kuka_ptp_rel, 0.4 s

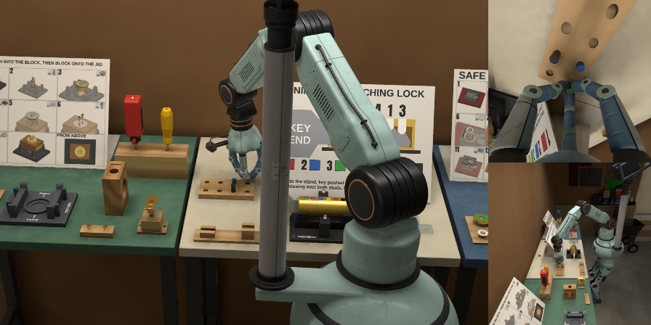R joints -33 49 86 -11 45 45, 476 289 42, 0 -11 -99, 100 -7 1, 7, tips 0 -11 145, 11 6 145, -10 6 145. Torso joints 318. Base. Camera -1268 193 1163, 85 5 -53, 7 -100 1

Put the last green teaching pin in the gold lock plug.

PTP_REL {A1 -1.92, A2 -3.99, A3 2.66, A4 0.26, A5 1.54, A6 1.55}
GRIP(0.0)
